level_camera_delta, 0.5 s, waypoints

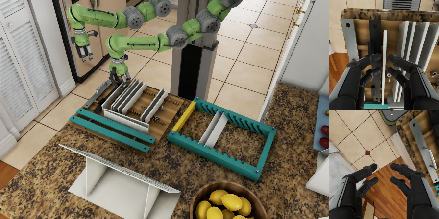R -409 918 1273, 0 100 0, 53 0 -85, 29, tips 18 -23 147, 18 23 147, -18 23 147, -18 -22 146. L -206 989 1136, 0 100 0, 90 0 -43, 16, tips 18 16 147, 18 -16 147, -18 -15 147, -18 16 147. Base. Camera 1053, 2 72 69, 100 -3 0

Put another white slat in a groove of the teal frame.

R500500500i500500500m500500500r500500500 L500513501500500500499t500500500i500500500m500500500r500500500 B500500500
